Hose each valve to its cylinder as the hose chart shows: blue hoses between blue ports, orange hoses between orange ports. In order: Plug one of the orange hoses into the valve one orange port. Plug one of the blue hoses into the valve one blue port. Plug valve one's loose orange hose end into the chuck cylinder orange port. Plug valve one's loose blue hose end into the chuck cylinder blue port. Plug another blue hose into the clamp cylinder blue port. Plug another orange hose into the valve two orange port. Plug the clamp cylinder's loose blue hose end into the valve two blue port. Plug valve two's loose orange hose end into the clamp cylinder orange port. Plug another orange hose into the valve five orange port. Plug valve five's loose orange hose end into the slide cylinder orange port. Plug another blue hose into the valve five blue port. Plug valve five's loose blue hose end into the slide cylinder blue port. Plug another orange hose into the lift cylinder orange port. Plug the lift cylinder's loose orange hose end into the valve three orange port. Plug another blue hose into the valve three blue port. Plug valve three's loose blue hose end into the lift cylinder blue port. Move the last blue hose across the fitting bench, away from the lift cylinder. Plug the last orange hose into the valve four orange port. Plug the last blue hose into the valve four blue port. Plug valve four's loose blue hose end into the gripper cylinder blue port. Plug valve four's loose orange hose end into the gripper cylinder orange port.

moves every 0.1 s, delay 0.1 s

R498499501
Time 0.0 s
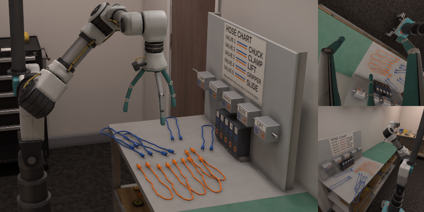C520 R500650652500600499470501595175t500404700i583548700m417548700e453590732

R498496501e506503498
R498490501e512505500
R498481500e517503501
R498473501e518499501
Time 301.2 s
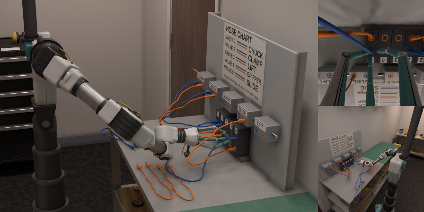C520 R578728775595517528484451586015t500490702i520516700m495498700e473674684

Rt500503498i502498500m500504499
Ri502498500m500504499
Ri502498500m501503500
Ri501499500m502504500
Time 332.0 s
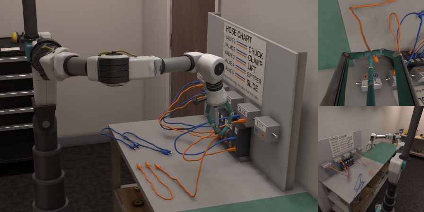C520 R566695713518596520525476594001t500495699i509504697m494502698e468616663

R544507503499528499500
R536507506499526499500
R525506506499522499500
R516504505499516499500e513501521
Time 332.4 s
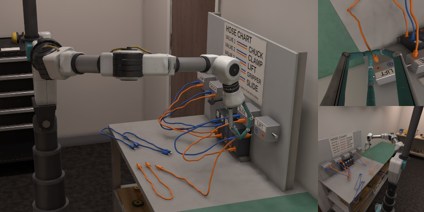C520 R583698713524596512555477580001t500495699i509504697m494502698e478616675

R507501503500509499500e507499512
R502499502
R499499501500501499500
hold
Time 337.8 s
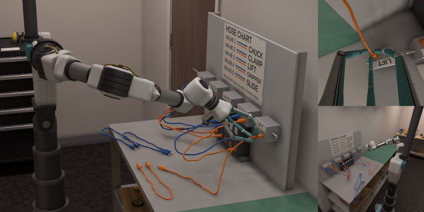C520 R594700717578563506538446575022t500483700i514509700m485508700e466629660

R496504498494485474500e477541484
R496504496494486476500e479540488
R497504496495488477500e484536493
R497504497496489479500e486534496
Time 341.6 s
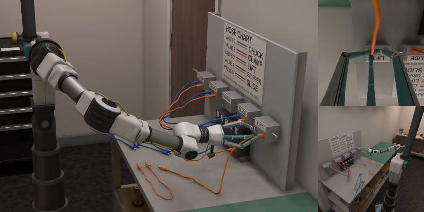C520 R596699718595512529481451585003t500492700i510505700m496503697e457654656

hold
hold
R507497506
R502498504
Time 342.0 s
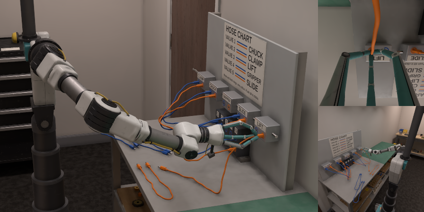C520 R596699717595513529481451585003t500492701i510505700m496503697e457654656

R497500503
R494501502
R494501502t500502498i493496499m497501502
R494500503t500502497i491494498m496500502
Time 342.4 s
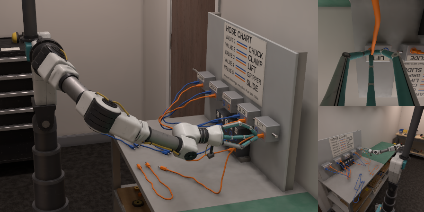C520 R596700717595512528481450585003t500493701i509506700m495503699e456654655

R495499503t500502497i489491496m495500501
Rt500505496i488490494
Rt500508497i490490494m501501499
Rt500511497i491489494m503500499
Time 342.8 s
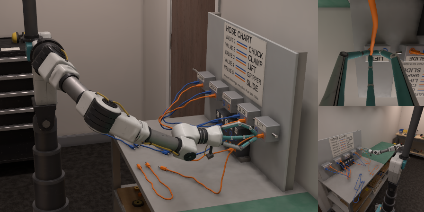C520 R595700718595512529481450585005t500490699i505504700m490503700e456654655

hold
hold
Rt500503501i508505500m504498499
Rt500505501i506503498m506497498
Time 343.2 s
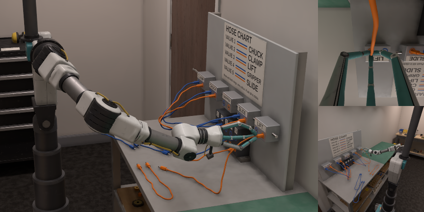C520 R595700718595512529481450585004t500492699i506505700m492504700e456654655

Rt500506501i506503498m509496498
Rt500507499i509505500m510495497
Rt500508497i511506502m512493496
Rt500506496i508505502m512492494
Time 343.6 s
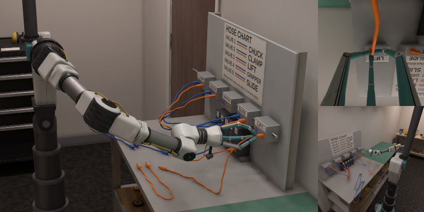C520 R595700717595512528481450585010t500493701i516511699m493505701e456654655

Rt500503497m512491494
hold
hold
hold
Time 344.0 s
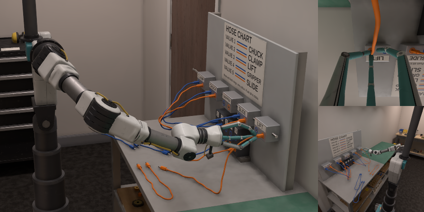C520 R595700717595512528481450585014t500492700i521514701m495503700e456654655

R497498500
R496496498500500501500
R493490497499502501500
R490483497499505501500t500502499m497501500
R483477500500508504500t500501500
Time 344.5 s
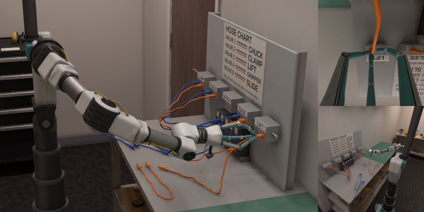C520 R595699717595512528481450585010t500493699i521514701m498501698e455653654

R476474504500510508500t500501500i501499499m496501501
R467478507498508515500
R459483510497505522500
R453489512495499526500i501500500
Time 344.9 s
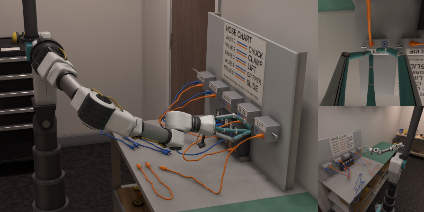C520 R588692717596521519494450586013t500493700i522513700m494504699e451648650

R448494515493494528500
R446498516491487529500
R445502516490480528500
R446506516489474525500
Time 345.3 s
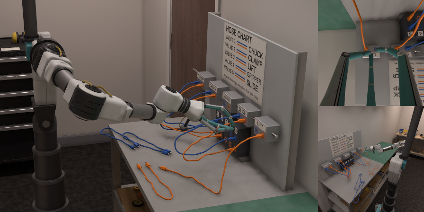C520 R571692721584551520505456590014t500493700i523513700m495504699e445638645

R448509515488470522500
R451510515487467519500
R453512516487465516500
R454514516488463514500
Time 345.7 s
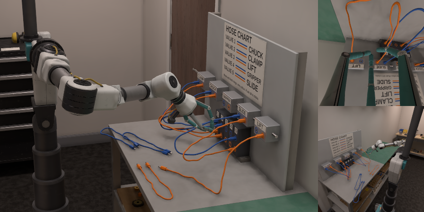C520 R552696726558574535485468594014t500493700i523513700m495504699e440633642

R454517516488463512500
R454519516489462511500
R453523517489462510500
R452526517489463509500e519501509
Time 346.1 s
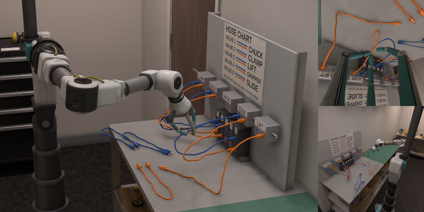C520 R534703732529586542450476583014t500493700i523513700m495504699e443633643

R452530517490464508500
R455532517491466507500
R461535517492469506500
R471536517493472506500
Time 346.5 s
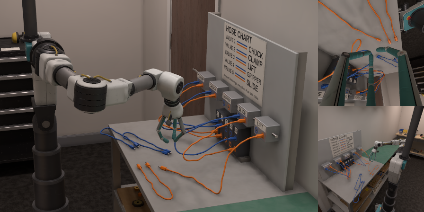C520 R517713737502592538421478557014t500493700i523513700m495504699e449634647

R484536516494476505500
R495536516494479504500
R502536516494482503500e533513529
R506535515494485502500e532511530
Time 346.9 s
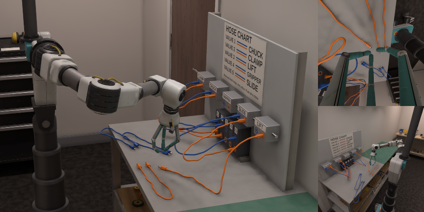C520 R509726742486595529409476533014t500493700i523513700m495504699e459638654

R510532514495488501500
R512527511496491500500
R511520508497495500500
R508513505498498499500
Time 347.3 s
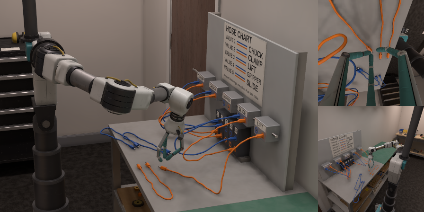C520 R512738746479596520405475519014t500493700i523513700m495504699e470642664

R505506503
R501501501499500499500
hold
hold
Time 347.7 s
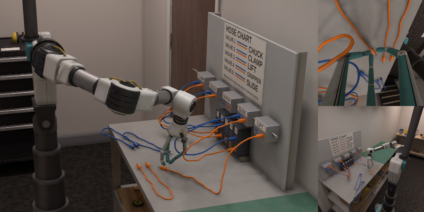C520 R514742747479596518404476517014t500493700i523513700m495504699e472643667

R499499501
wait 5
R499499500
hold
hold
R498499500
hold
hold
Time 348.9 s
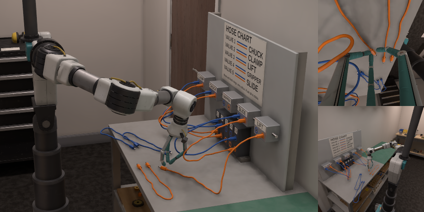C520 R514742747479596518404476518014t500493700i523513700m495504699e472643667

R501503501500499500500
R503507503500497500500
R504514504500496500500
R504518505500495500500
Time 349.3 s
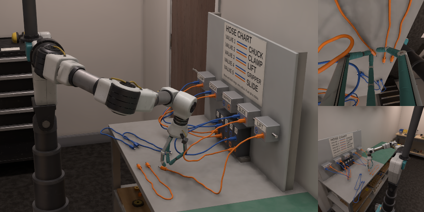C520 R515743747479596518404476517014t500493700i523513700m495504699e473644668

R503519504
R502516503
R500512501
R499507500
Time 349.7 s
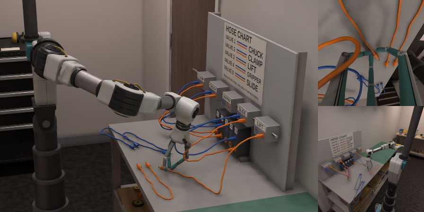C520 R516750749478596517404476512014t500493700i523513700m495504699e475647672

R499504500
Rt500499501
R498502500500499500500t500497501
Rt500496502
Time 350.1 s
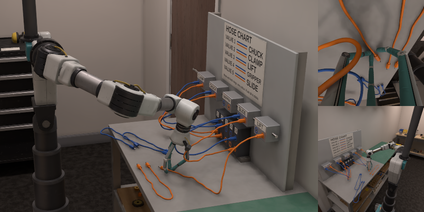C520 R517751749478596517404476512013t500495699i523514700m494504699e475648672

Rt500494502i501499499
Rt500500501i491493500m505496497
Rt500503500i485491496
Rt500506498i485492495
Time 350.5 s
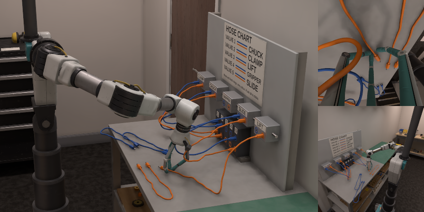C520 R517751748478596517404476511011t500495699i521512699m495504699e475648672

Rt500508497i485492494
Rt500510496i485492494
Rt500511495
R497501501t500512495
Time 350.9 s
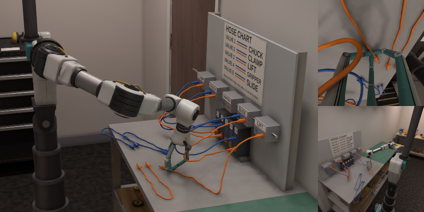C520 R517752748478596517404476511003t500497698i511507697m495505698e475648672

Rt500508497
Rt500503499
hold
Rt500504499
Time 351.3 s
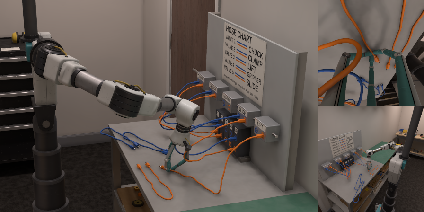C520 R517752748478596517404476511003t500497698i511507697m495505698e475648672

Rt500506498
Rt500507498
Rt500508498
R497500501500501500500t500509497i486491494
R493498500500503500500t500510497
R488495500500506500500t500511496
R481490500500511500500t500506498
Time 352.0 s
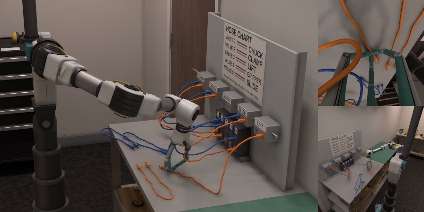C520 R516752749478596517404476512002t500498698i511507697m495505698e475648672

R475486502500516500500t500502499
R474485506500521500500t500501499
R477487511500525500500e487493484
R483490519500528500500
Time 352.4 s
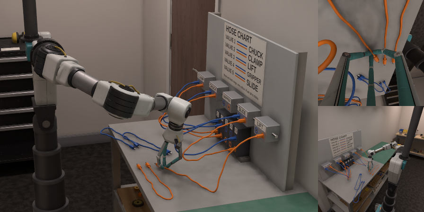C520 R509748749482596520407476528003t500496699i511506697m495504698e470646666

R488493524500530501500
R491495528500531501500
R492495529501532501500
R495495530501533500500
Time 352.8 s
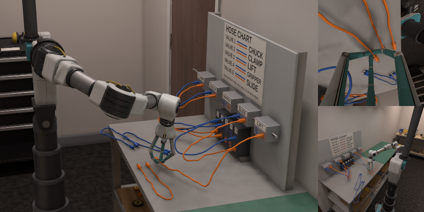C520 R506746756490596525422476558003t500495698i511505697m495503698e468646664

R499495529500533500500
R506496529500533500500
R514497529500533500500
R521497529500533500500
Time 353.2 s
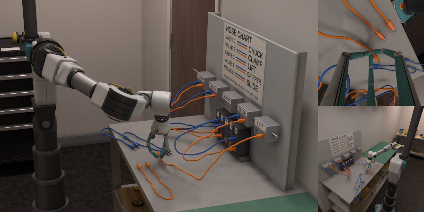C520 R506744766500596527450476583003t500495698i511505697m495503698e470649666

R524497529500533500500e516508523
R526497529500533500500
R527496530500532499500
R531495528500531499500
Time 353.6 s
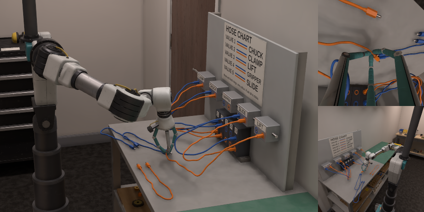C520 R515744776510596525486476596003t500495698i512505697m495503698e476652675

R535494527500529499500
R542492525500526499500
R548491523500524500500
R552489522500522500500
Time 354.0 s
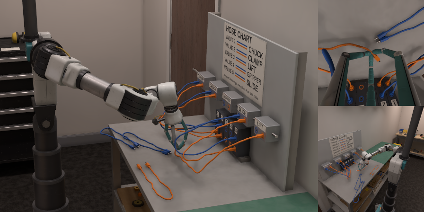C520 R528742785518596520520476595003t500495698i512505697m495503698e482656686

R554489521500521499500e517498541
R552491520500521499500e515497541
R550493518500520499500
R543498516500520499500
